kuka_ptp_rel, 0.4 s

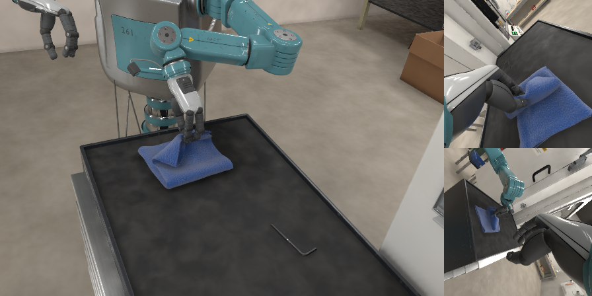R joints 138 29 -121 100 -27 19 122, 538 17 1098, 35 31 -88, 4 94 34, 32, tips 15 23 124, 21 70 126, 4 70 125. L joints 89 52 -76 116 45 -115 108, 523 319 949, 6 8 -100, -55 -83 -9, 2, tips 14 -34 124, 21 -51 126, 4 -52 126. Torso joints 239. Camera 1237 609 1488, -77 -22 -59, -33 94 8

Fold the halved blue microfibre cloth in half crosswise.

R: PTP_REL {A1 0.25, A2 0.06, A3 0.03, A4 0.02, A5 0.04, A6 0.13, A7 0.09}
L: PTP_REL {A1 2.91, A2 -0.87, A3 -8.94, A4 1.70, A5 0.47, A6 1.94, A7 7.36}
L: GRIP(0.0)
SET_torso({t1 -1.4})
